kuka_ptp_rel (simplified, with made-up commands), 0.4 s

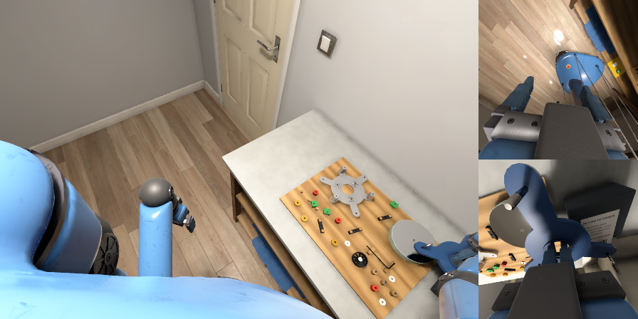R joints 46 38 55 -1 -109 -3, 430 -583 128, -21 20 -96, -69 -73 0, 11. L joints 21 -23 137 0 -114 -21, 264 285 156, 0 0 -100, 0 -100 0, 94. Torso joints 828. Base. Camera 98 19 881, 53 17 -83, 31 -95 0

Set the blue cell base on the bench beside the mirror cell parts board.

R: PTP_REL {A1 0.17, A2 0.05, A3 -0.13, A4 0.04, A5 0.08, A6 -0.18}
R: GRIP(26.0)
L: PTP_REL {A1 -0.25, A2 -0.25, A3 0.27, A4 -0.05, A5 0.05, A6 0.23}
SET_base({forward 9.4, left 11.3, turn_left -0.42})
